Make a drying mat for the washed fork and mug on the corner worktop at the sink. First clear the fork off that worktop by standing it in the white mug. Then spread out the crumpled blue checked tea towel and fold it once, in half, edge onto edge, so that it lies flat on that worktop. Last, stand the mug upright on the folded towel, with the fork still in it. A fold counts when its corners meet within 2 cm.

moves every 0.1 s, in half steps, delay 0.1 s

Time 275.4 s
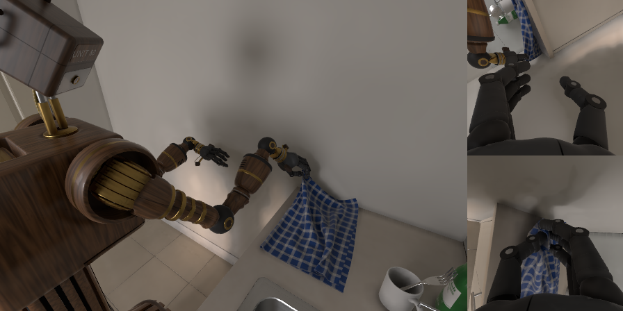C527 R574633465576564512565428476000t500494642i523501643m500512647r477501643e484638399 L483641508584528454504582556049t500534645i523467647m500468647r477467647e380643471

hold
hold
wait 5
R496504505
R491512509500502500500
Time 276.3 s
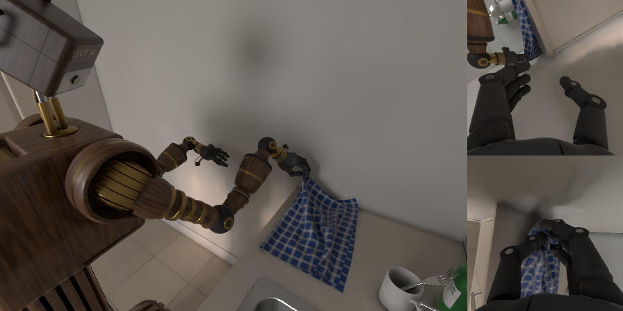C527 R574633465576564512565428476000t500494642i523501643m500512647r477501643e483638400 L483641508584528454504582557049t500534645i523467647m500468647r477467647e380643471

R483524517501502498500
R477534525501502496500
R470546530500504493500
R468556534501504491500
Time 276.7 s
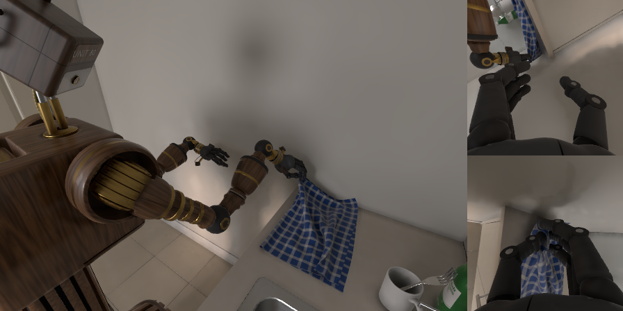C527 R571639469578562511563426475000t500494642i523501643m500512647r477501643e476642403 L483641508584528454504582557049t500534645i523467647m500468647r477467647e380643471

R471560533503504490500
R474562528503504490500
R481558523500504493500
R487550515
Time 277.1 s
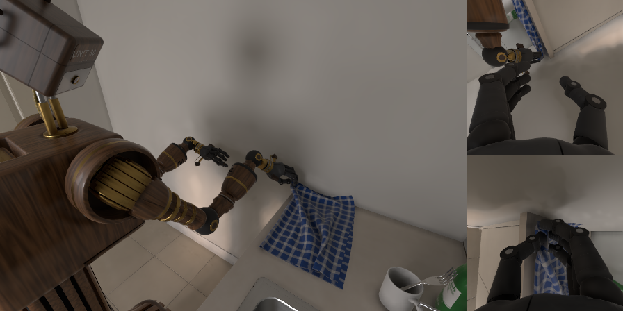C527 R565653476582556509556422472000t500494642i523501643m500512647r477501643e467646406 L483641508584528454504582557049t500534645i523467647m500468647r477467647e380643471

R491534509
R495520504
R497510500
hold
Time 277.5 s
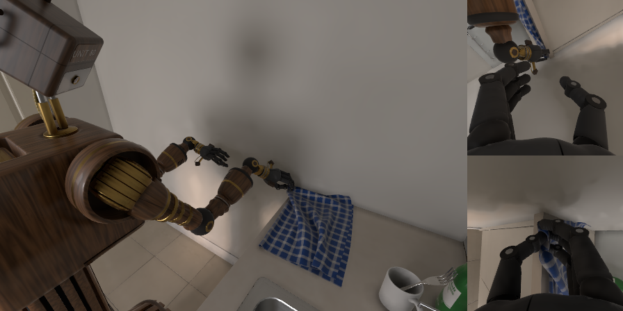C527 R563659478583556509556422472000t500494642i523501643m500512648r477501643e465647406 L483641508584528454504582557049t500534645i523467647m500468647r477467647e380643471

R500500500
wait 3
R498500499t500514493
Rt500509496i500502501m500488496r500500499
R497502500t500499500i500508503m500495498r500507502
Rt500491502i500512504m500500499r500511503
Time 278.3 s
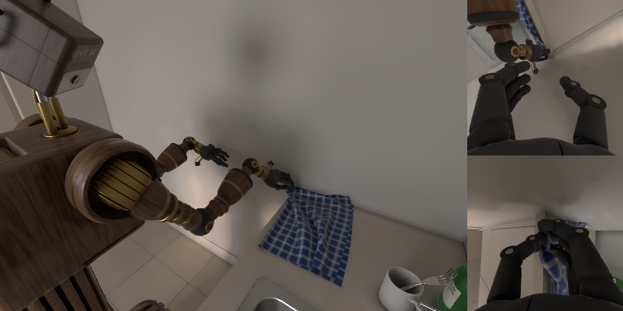C527 R563660478583556509556422472001t500494642i523503644m500513648r477503644e465647406 L483641508584528454504582557049t500534645i523467647m500468647r477467647e380643471

R498502499t500487503i500515503m500504499r500514503
Ri500508502m500503499r500509502
R498500499t500489502i500509501m500507500r500509501
Rt500495500i500503500m500504500r500503500
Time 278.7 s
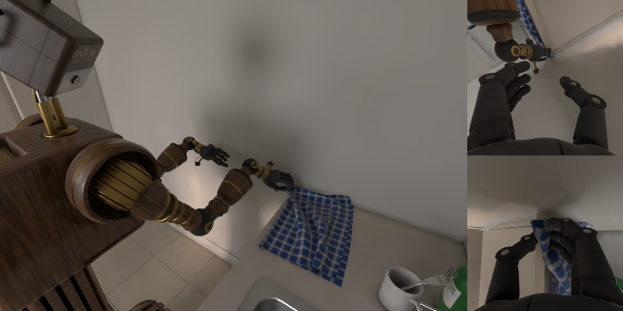C527 R563660478583556509556422472015t500482645i523515647m500515647r477516647e464648406 L483641508584528454504582556049t500534645i523467647m500468647r477467647e380643471

R497500500t500494500i500507500m500507500r500506500
R497500500t500497500i500503500m500503500r500503500
R498502499t500494500i500507500m500506500r500507500
R498500499
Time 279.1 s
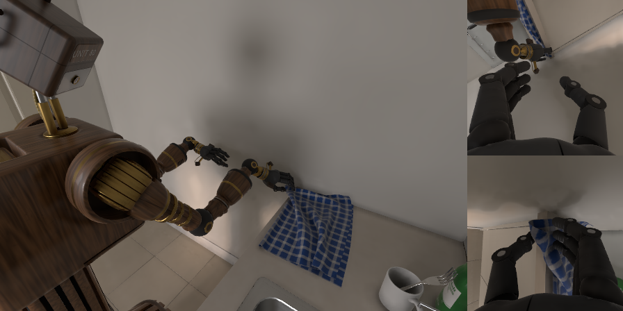C527 R562661478583556509556422472026t500477645i523521647m500521647r477521647e464648406 L483641508584528454504582556049t500534645i523467647m500468647r477467647e380643471

R494498498
R488494499
R480490497
R470486493
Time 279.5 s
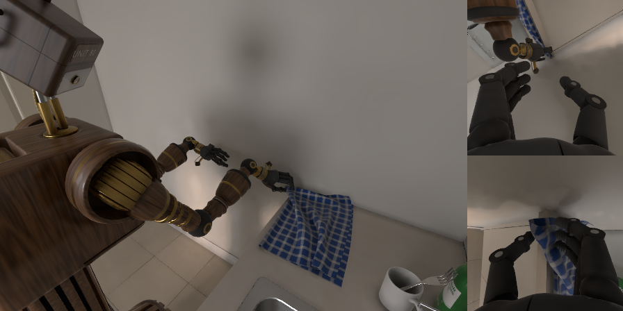C527 R560660477583556509556422472033t500474645i523525647m500524647r477525647e462649405 L484641508584528454504582556049t500534645i523467647m500468647r477467647e380643471

R464478488
R465468484
R472452474
R483440463
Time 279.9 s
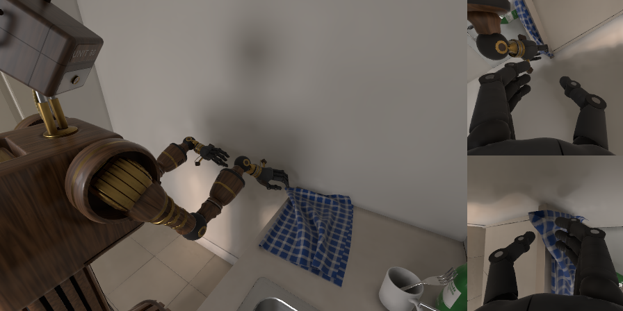C527 R552653474583556509556422472033t500474645i523525647m500524647r477525647e457652404 L483641508584528454504582556049t500534645i523467647m500468647r477467647e380643471

R503434448
R521438434
R535452422498500503500
R547466415495502506500
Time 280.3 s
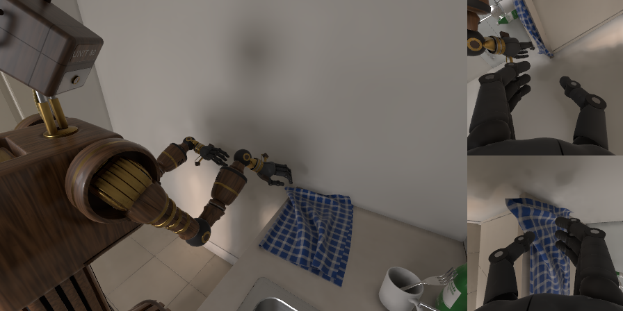C527 R556640460582556509556422472033t500474645i523525647m500524647r477525647e466652395 L483641508584528454504582556049t500534645i523467647m500468647r477467647e380643471

R553478415494502508500
R554488413493502510500 L500500500
R553496410492502511500
R553502410492500511500
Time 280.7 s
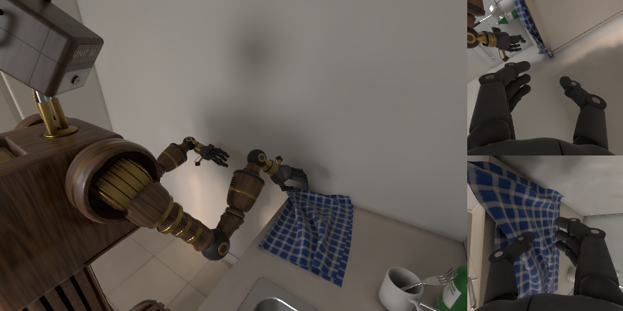C527 R568637440578562505562425476033t500474645i523525647m500525647r477525647e484646376 L483641508584528454504582556049t500534645i523467647m500468647r477467647e380643471

R553506407492500511500
R553506407492502511500
R553508410493502512500
R554512413493500512500
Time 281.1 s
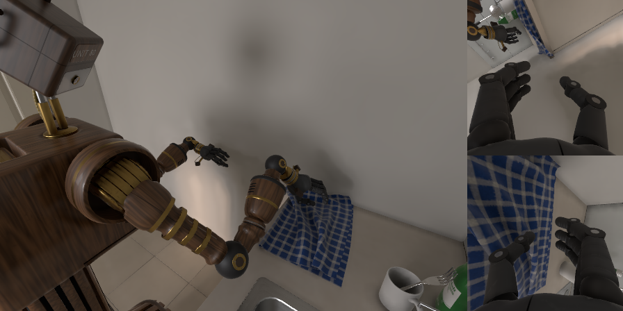C527 R580639419572569500568429480033t500474645i523525647m500525647r477525647e496634353 L484641508584528454504582556049t500534645i523467647m500468647r477467647e380643471

R555514414493500510500
R554516416493502510500
R550522425493502510500
R546530434493500510500
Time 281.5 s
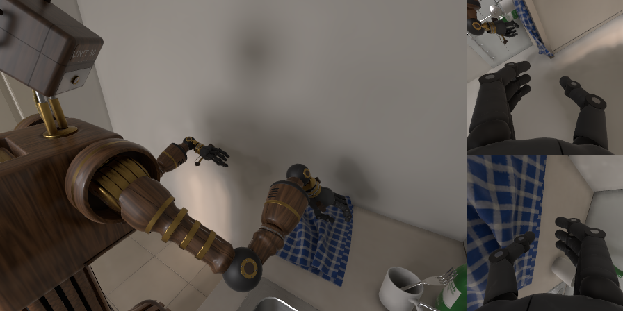C527 R592643401566575495573434483033t500474645i523525647m500525647r477525647e501622339 L483641508584528454504582557049t500534645i523467647m500468647r477467647e380643471

R536534447494500508500
R527536460495500506500
R518534471496500505500
R515526479498500503500
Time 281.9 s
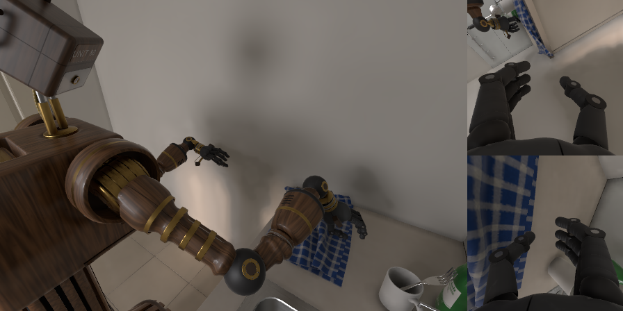C527 R598651391562578493577437485033t500474645i523525647m500525647r477525647e502620336 L483641508584528454504582557049t500534645i523467647m500468647r477467647e380643471

R509518487
R503512492499500502500
hold
hold
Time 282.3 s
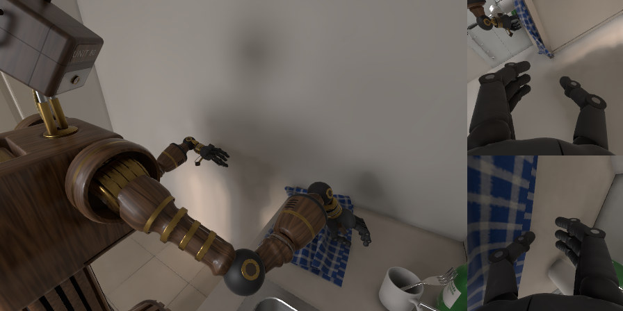C527 R600655389561579492578438486033t500474645i523525647m500525647r477525647e502620336 L483641508584528454504582556049t500534645i523467647m500468647r477467647e380643471

R500498500
hold
R500500500
R500506500
R501510498
R501510498
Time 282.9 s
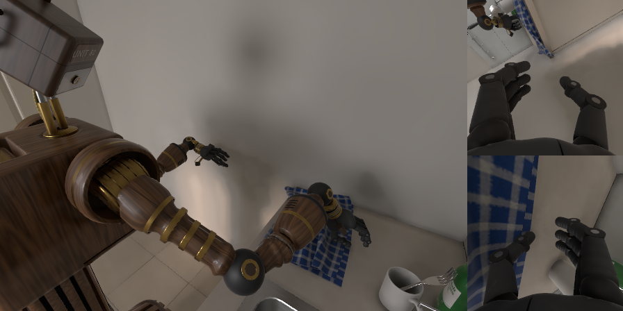C527 R600656389561579492578438486033t500474645i523525647m500525647r477525647e501621336 L483641508584528454504582556049t500534645i523467647m500468647r477467647e380643471

R501508498
R500504500
R498502499
R500502497
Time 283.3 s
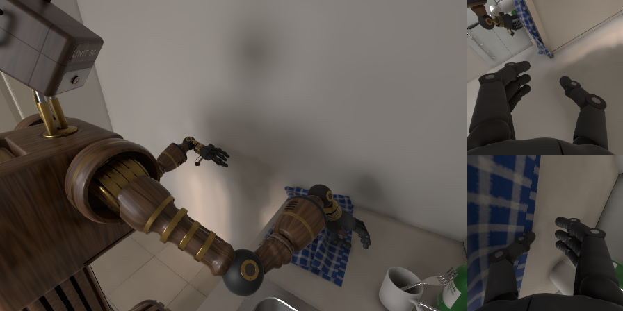C527 R600657389561579492578438486032t500475645i523525647m500525647r477525647e501621337 L483641508584528454504582557049t500534645i523467647m500468647r477467647e380643471

R502502494
R504500488t500498500
R506500482
R507500478
